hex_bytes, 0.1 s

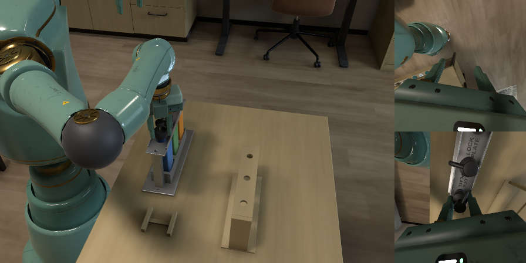R -95 610 702, 0 100 0, 97 0 26, 31. L -223 483 1184, -9 99 9, 71 0 70, 68. Base. Camera 776, 0 66 75, 100 0 0

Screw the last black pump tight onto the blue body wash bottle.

7FF7FB8028037FFA93FFF80080080080080080060F800800800
